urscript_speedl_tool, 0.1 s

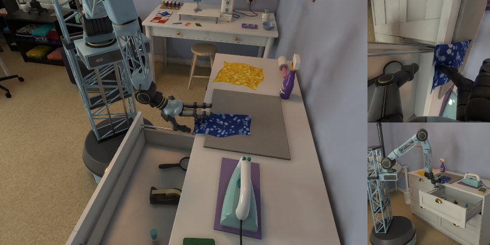R 50 775 826, 75 66 -5, 66 -75 -4, 49, tips 0 -37 176, 30 124 157, 0 36 178, -30 125 157. Camera 978, 1 68 74, 100 -1 0

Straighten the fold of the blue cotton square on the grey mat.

speedl(in_tool([0.000, 0.022, -0.021, 0.00, 0.00, 0.00]), a=5)
rq_move(181)
set_thumb([0.000, 0.000, 0.000])
set_index([0.000, 0.000, 0.000])
set_middle([0.000, 0.000, 0.000])
set_ring([0.000, 0.000, 0.000])
